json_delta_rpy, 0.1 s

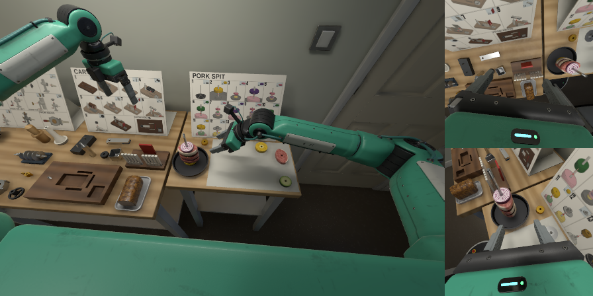R 534 61 135, 17 69 -70, 97 -24 0, 66. L 600 403 283, 0 0 -100, -33 -94 0, 110. Base. Head 5 52. Camera 131 7 622, 62 5 -79, 8 -100 0

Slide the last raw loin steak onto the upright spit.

{"right": {"position": {"x": 3.6, "y": -16.9, "z": -3.1}, "rotation": {"roll": 0.0, "pitch": 0.0, "yaw": -3.7}}}
